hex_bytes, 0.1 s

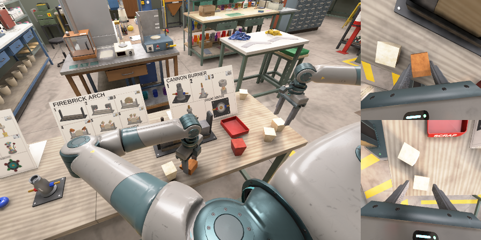R 523 609 661, 0 100 0, -18 0 98, 80. L 19 669 416, 1 100 0, 61 -1 79, 56. Base. Camera 693, -3 68 74, 100 4 0

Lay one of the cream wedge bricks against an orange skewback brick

80080080080080080060A8097FA7738008007E2A4A800800800
